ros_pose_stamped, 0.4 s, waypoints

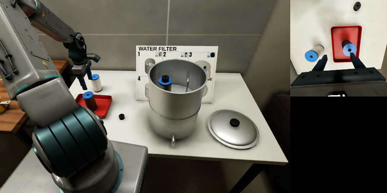R 512 259 149, 0 0 -100, -99 -13 0, 75. Base. Camera -96 -194 679, 71 18 -68, 21 -98 -4
pose: {position: {x: 0.5120, y: 0.2595, z: 0.1488}, orientation: {x: 0.751, y: -0.661, z: 0.000, w: 0.000}}
gripper: {position: 0.0748}
base: {forward: 0.0000, left: 0.0000, turn_left: 0.000}

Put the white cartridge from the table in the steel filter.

pose: {position: {x: 0.6226, y: 0.2844, z: 0.1404}, orientation: {x: 0.750, y: -0.661, z: 0.000, w: 0.000}}
base: {forward: -0.0001, left: 0.0000, turn_left: 0.000}
